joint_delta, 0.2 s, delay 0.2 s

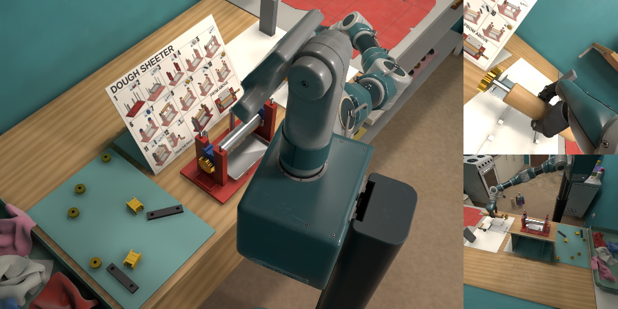R joints 147 122 -135 46 109 -49 -67, 246 -773 116, 17 -5 -98, 95 -28 17, 34, tips 14 19 124, 24 68 125, 6 68 126, -10 43 56, -22 42 51. Torso joints 842. Base. Camera -39 460 1220, 25 -55 -80, -91 -41 0

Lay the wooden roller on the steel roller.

R343507621648470500627485t503534489i498482494m500482493r500500500l500500500 B500500500
